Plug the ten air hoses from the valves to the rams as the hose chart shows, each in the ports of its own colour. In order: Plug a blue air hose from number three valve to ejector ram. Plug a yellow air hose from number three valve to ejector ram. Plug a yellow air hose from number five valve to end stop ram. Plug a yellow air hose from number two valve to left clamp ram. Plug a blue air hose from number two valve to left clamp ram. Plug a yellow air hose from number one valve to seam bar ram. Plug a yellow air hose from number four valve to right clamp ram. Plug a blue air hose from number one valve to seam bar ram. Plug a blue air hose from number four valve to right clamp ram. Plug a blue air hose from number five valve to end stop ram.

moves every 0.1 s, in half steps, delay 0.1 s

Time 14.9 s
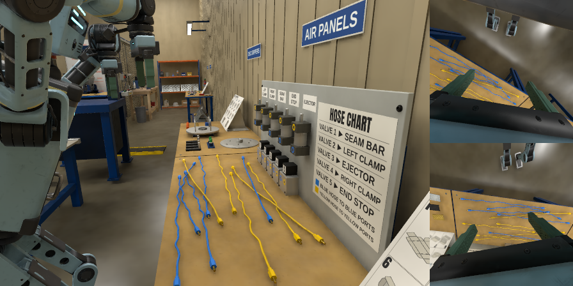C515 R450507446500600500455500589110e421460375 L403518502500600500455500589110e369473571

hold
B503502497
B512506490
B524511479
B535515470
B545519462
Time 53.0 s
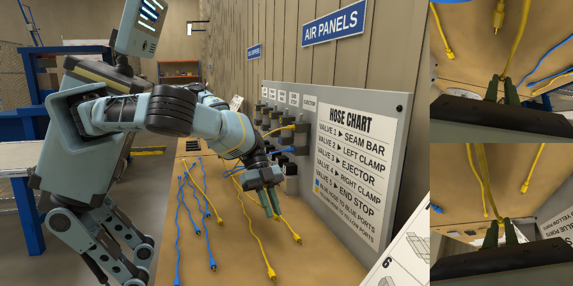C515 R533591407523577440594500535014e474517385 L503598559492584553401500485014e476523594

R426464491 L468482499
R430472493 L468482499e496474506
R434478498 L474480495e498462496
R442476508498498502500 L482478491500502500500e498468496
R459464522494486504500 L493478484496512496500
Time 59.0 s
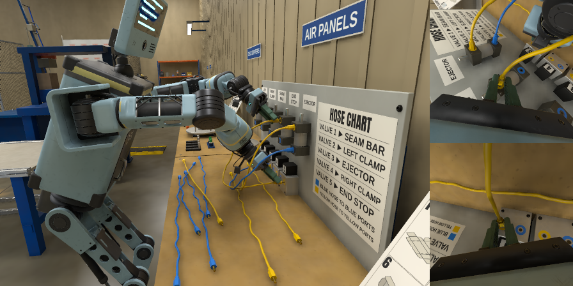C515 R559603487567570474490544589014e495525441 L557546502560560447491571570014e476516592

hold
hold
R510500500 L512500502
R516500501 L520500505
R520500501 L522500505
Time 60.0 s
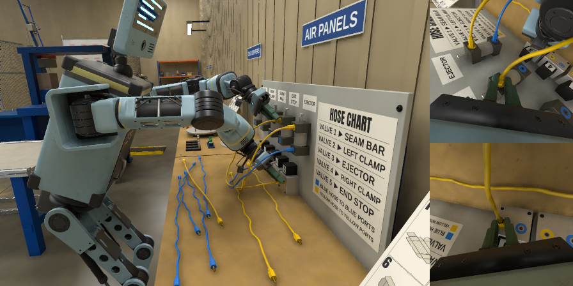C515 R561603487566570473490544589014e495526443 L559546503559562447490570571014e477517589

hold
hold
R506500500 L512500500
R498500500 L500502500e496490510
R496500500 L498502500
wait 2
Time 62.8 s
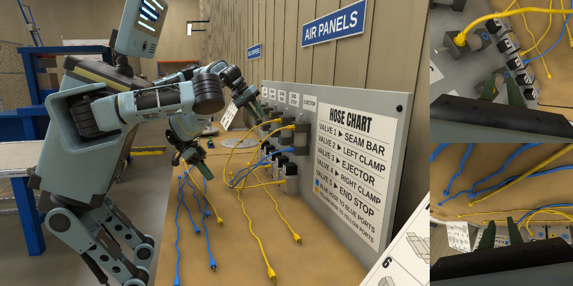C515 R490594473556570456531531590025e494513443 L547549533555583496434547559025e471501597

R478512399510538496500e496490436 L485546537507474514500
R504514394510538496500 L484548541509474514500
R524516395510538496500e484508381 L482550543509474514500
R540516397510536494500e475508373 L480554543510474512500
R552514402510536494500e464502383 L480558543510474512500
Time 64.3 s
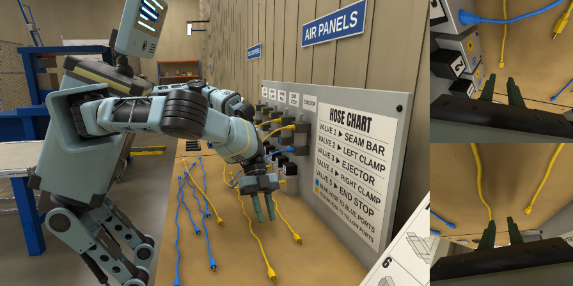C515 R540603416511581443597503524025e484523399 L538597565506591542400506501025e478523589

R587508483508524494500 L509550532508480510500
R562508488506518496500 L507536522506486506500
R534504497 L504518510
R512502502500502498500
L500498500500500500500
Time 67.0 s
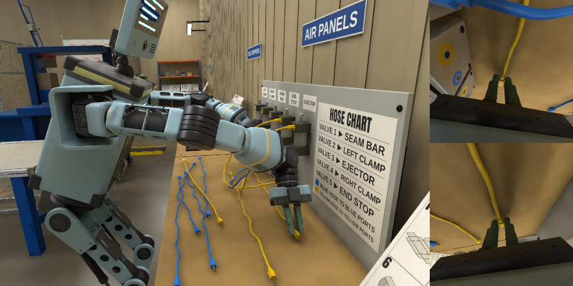C515 R553608414507584446599500512014e489530408 L537609570496589545400500491014e479532584

R448450496e476450451 L448450494
R434454494 L434456492
R428456491 L428458493
R428456493 L426458495e480458545
R426456493 L426458495e480460539
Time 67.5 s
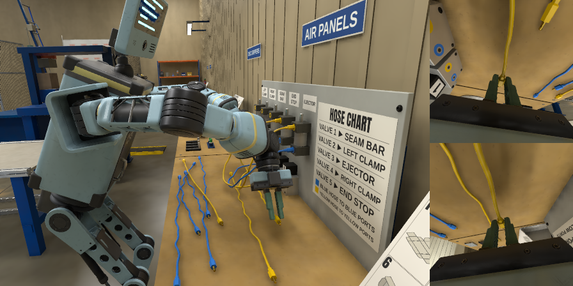C515 R536596412507584446599499512014e481519393 L521596568497589545400501491014e474520597

R426458489 L424456495e479462537
R426458489 L424456497
R426460489 L426458497
R428468491 L428468493
R430478493 L430480491
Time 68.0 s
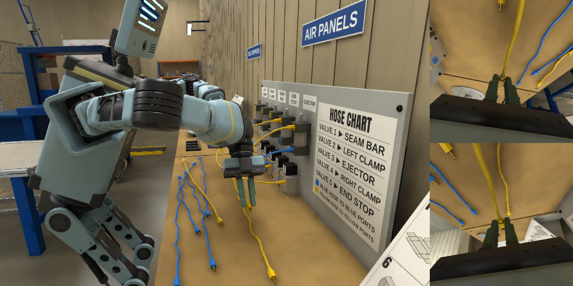C515 R516585410507584446599499512014e469514381 L501585566497589545400501491014e469512606

R434484501 L438490496
R439486514500500502500e481492485 L448490500e492498510
R451478534502490500500e490486496 L468484507500510502500e485482517
R462466555504482496500e500480504 L485480513500522502500
R471456573506478494500e511474514 L499474520500526500500
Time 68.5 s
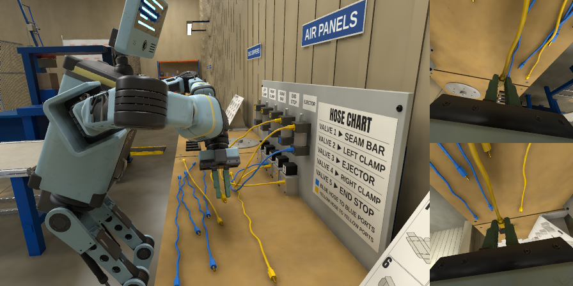C515 R502579417512585448598498519014e465512377 L489581567499589545400500499014e465508611

R477448583508476496500e521470527 L511468524500526500500
R475446587508476496500e525460537 L517468527500526500500
R473446587506476496500 L517468527500524500500
R477446587506476494500 L517466525500524500500
R481450591508474494500 L517466523500526500500
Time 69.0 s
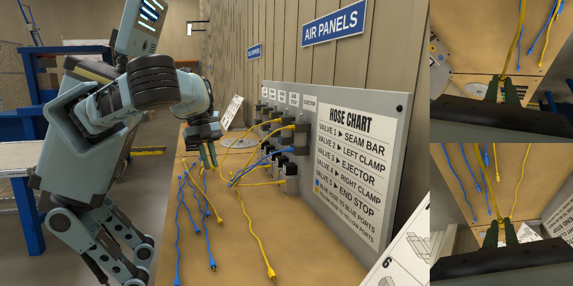C515 R495564440527586458591491540014e472501388 L493573574510589544403500523014e458504618

R484454597508472494500 L519466523500526500500
R488460604508472494500e529454573 L521468523500526500500
R490466608508472494500 L521468525500526500500
R492472610510470494500 L521468527500526500500
R496480610510468494500 L523466529500526498500
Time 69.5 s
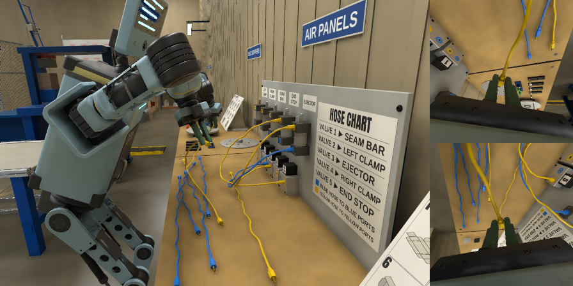C515 R491554468541587473577483562014e480491407 L498564580520589540411500546014e450501625

R504486608510466492500e521484569 L525466527500526498500
R506494608510466492500 L525466529500526500500
R508502610510466492500 L527468529500526500500
R510506610510466492500 L527472529500526500500
R514508611510464492500e516510565 L527474527500526500500
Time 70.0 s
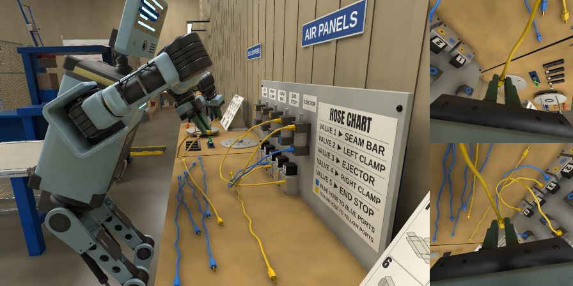C515 R492553497552585496553472580014e485490427 L505555588530589534425500567014e442501631

R518516607510464492500e514516561 L527474525500526500500
R522524603510466492500e516526553 L527476521500526500500
R528534599510468492500e518536547 L527480519500526500500
R536544595510470494500e518544543 L527480519500526500500
R543554586510472494500e516550541 L527482519500526498500
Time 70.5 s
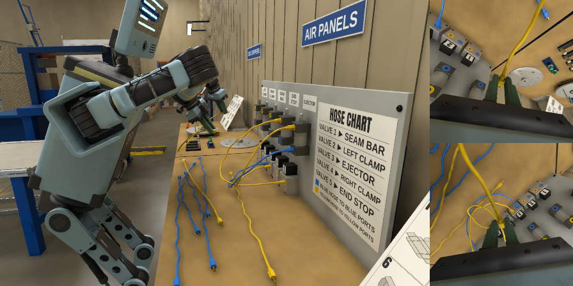C515 R498560525554582519524463590014e490498443 L513549594537589525444500583014e437502634

R549560574508474494500 L525484517500524498500
R556564562508478494500 L525488515500524500500
R560570550506480494500 L525492515500526500500
R564576542506484494500 L524490513500526500500
R565578536504486496500 L522492511500526500500
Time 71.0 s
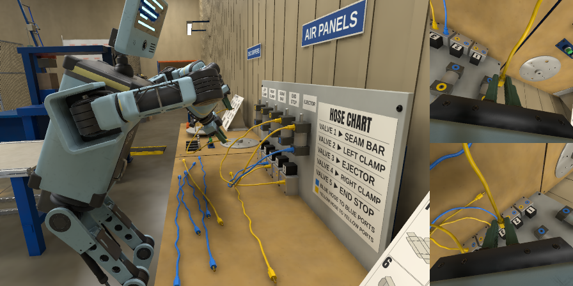C515 R513578542553577535504456590014e493513450 L519546598543589516465500594014e435504636

R565582530504486496500 L526492509500526500500
R565584528504486496500 L532492511500526500500
R573580527504488498500 L544496514500524500500
R577568527502490498500 L552502514500520500500e518498489
R571548517502494498500e495532528 L544506510500512500500
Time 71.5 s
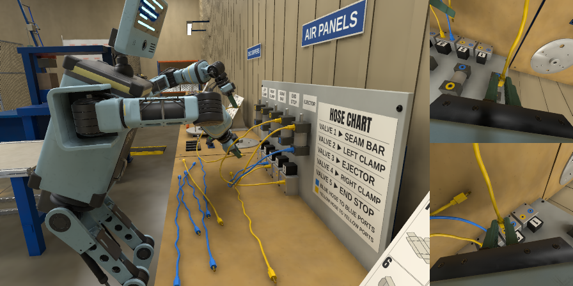C515 R531598552550575544493454588014e493529456 L529545602545589505488500599014e437505635

R558528506 L532504505500506498500
R544514500 L524504501
R530510499 L520504503
R520508499 L518504503
R512506500 L512502500
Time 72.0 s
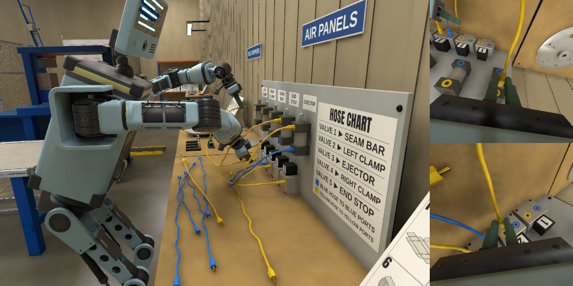C515 R541603553550575545492453588014e492533461 L536546603545589504490500600014e442505632

L506500500
hold
hold
hold
R514500501500498498500 L514500501
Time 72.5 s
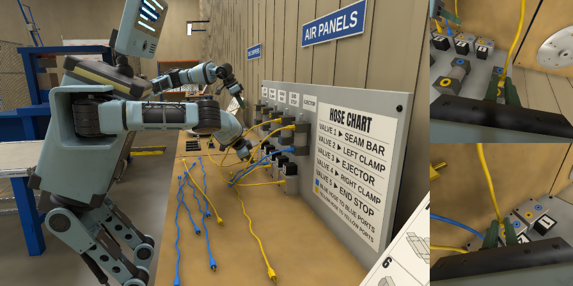C515 R542603553550575544492453588014e492533461 L537546603545589504490500600014e442505632

R528500501 L526502501
R532500501 L532502501502502502500
R530498501 L530502503
R524498501 L524500501500502500500
R520500501 L520500503
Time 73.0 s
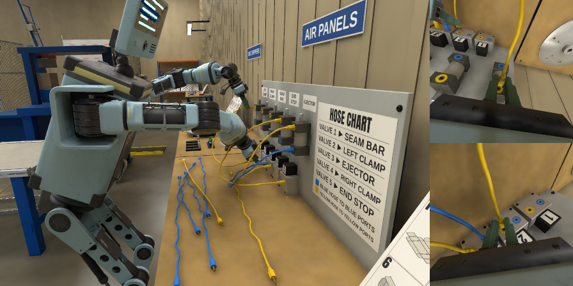C515 R549603553550574545491453588014e491535464 L544546603545589504492500600014e448505628

R516500501 L518500503
R516500501 L516500501
R510500500
hold
L504500500500500498500
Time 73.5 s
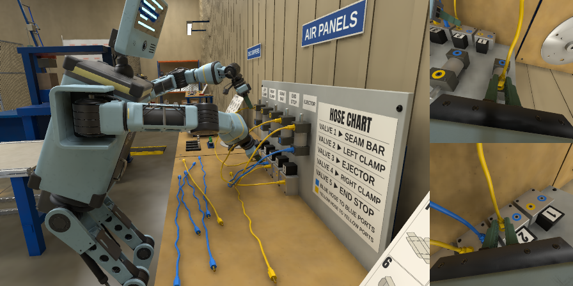C515 R552603554550574545491453588014e491536465 L547546604545589504491500600014e450505626

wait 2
R512500500 L510500500
R520500501 L518500501
R522500501 L522500501
R522500501 L522500501
R524500501 L524500501
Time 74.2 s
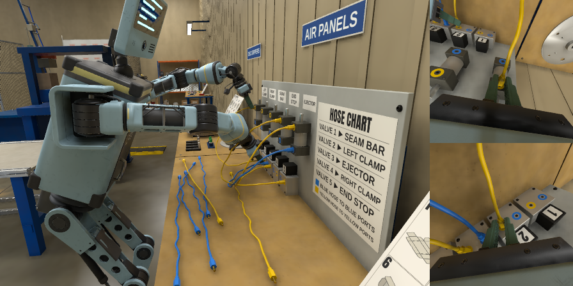C515 R553603554549575545491453588014e490537467 L549546604544590504491500600014e452506624

R522500501 L520500501
R520498501 L518500501
R520498501502500496500
hold
hold
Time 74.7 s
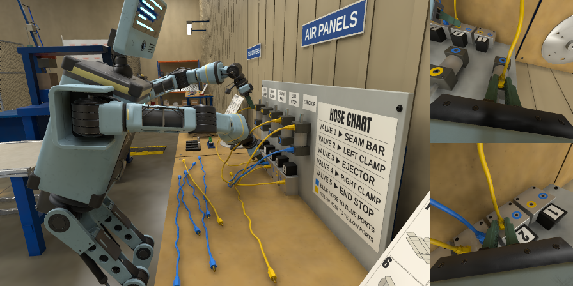C515 R554603554549575545490453588014e490538467 L550546604543590504491499600014e453506624

R510498500 L508500500
R502498500 L498500500
R500498500 L496500500
hold
hold
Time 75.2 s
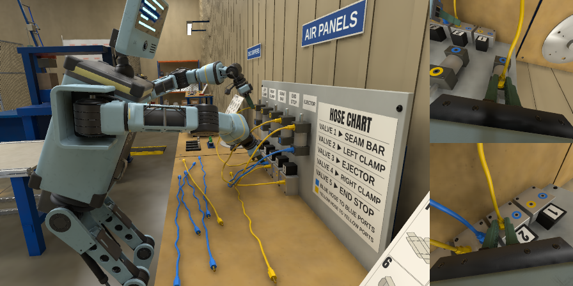C515 R554603554549574545490453588014e490537466 L550546604545589504492500600014e452506625

R500498498
R496498498
hold
hold
R498498498498500500514 L498500500500500500514
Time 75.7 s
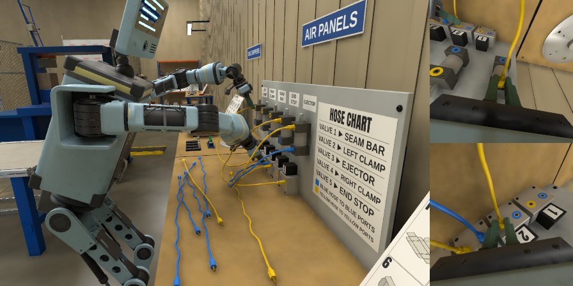C515 R554603554550574546490453587014e490537466 L550546604545589504492500600014e451506625

R498498498498500500511 L498500500500500500511
R498496498 L498496500
R496492496 L498494500
R485478485500504502500 L494484500500498500500
R471460475498508502500 L486472499500496500500e490480502
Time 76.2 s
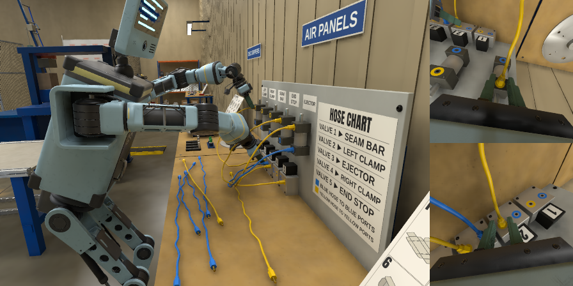C515 R553602553550574545490453588025e491534463 L549546604545589504491500600025e451505626

R459440464496512502500 L474460497500494500500
R452426456494516502500 L464454495502490500500
R448418454494518504500e504416458 L454456494502486498500
R444414456494520504500 L448462490502482498500
R444414456492522504500 L440470488502478498500
